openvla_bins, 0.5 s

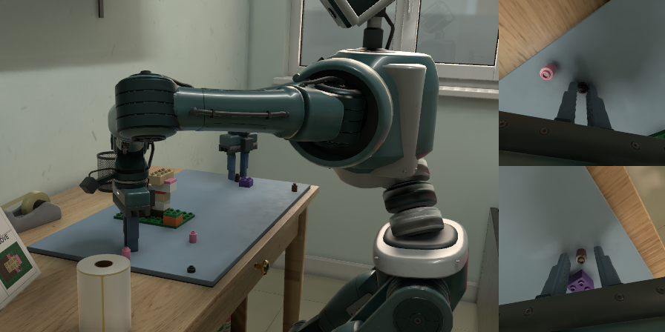R -34 25 1677, -3 97 23, 70 -14 70, 36. L -234 154 1147, -4 97 23, -43 -23 88, 15. Base. Camera 449, 4 -97 -23

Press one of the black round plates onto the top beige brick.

128 128 128 128 128 128 83 131 78 119 128 128 128 0 128 128 128
